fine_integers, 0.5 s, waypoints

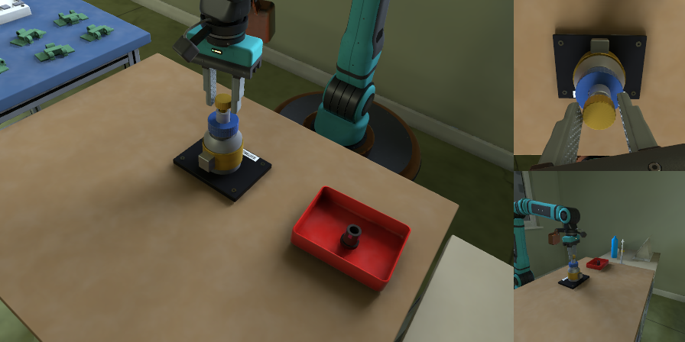R 700 0 159, 0 0 -100, 24 -97 0, 37. Camera 1126 356 563, -59 -38 -72, -60 80 7
70006,-9,15939,-31161,-3872,12,3670

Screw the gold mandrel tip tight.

70018,-92,15802,-23978,-20384,60,3840
